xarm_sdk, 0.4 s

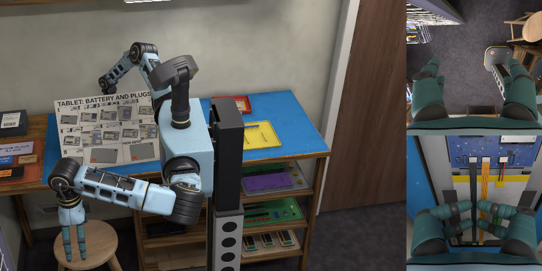R 305 -644 851, 0 0 -100, -2 100 0, 5, tips 19 -11 109, 19 11 109, -19 11 109, -19 -10 109. L 387 409 1189, 0 0 -100, 0 -100 0, 112, tips 19 66 131, 19 -66 131, -19 -66 131, -19 66 131. Base. Camera 207 1409 2227, -13 -80 -59, -99 16 1
right.set_servo_cartesian([304.9, -643.6, 851.3, 179.9, -0.1, -179.1])
right.set_gripper_position(38)
right.move_thumb(18.6, -10.5, 109.2)
right.move_index(18.6, 10.7, 109.0)
right.move_middle(-18.6, 10.5, 108.9)
right.move_ring(-18.6, -10.4, 109.1)
left.set_servo_cartesian([387.1, 409.5, 1189.3, 179.9, 0.1, 0.0])
left.set_gripper_position(850)
left.move_thumb(18.6, 66.1, 131.1)
left.move_index(18.6, -66.1, 131.0)
left.move_middle(-18.6, -66.1, 131.0)
left.move_ring(-18.6, 66.1, 131.0)
base.move(0.0, 0.0, 0.0)

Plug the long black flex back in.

right.set_servo_cartesian([304.4, -644.0, 854.1, 179.8, -0.1, -179.2])
right.set_gripper_position(41)
right.move_thumb(18.6, -10.5, 110.2)
right.move_index(18.6, 10.8, 110.1)
right.move_middle(-18.6, 10.8, 110.4)
right.move_ring(-18.6, -10.6, 110.4)
left.set_servo_cartesian([387.4, 408.7, 1189.5, 180.0, 0.1, 0.0])
base.move(0.1, -0.2, 0.0)
